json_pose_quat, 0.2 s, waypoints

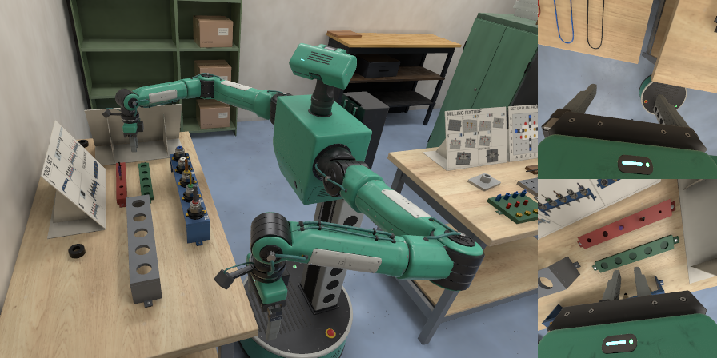R 653 -422 188, 0 0 -100, -18 -98 0, 25. L 437 548 306, 0 0 -100, 0 -100 0, 110. Base. Camera 640 979 960, -33 -76 -56, -94 34 9
{"right": {"position": [0.653, -0.422, 0.188], "rotation": [0.001, -0.996, 0.090, 0.002], "gripper": 0.025}, "left": {"position": [0.437, 0.548, 0.306], "rotation": [0.000, 1.000, 0.000, -0.001], "gripper": 0.110}, "base": [0.000, 0.000, 0.000]}

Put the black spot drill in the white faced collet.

{"right": {"position": [0.693, -0.460, 0.171], "rotation": [0.000, -0.994, 0.112, -0.002]}}
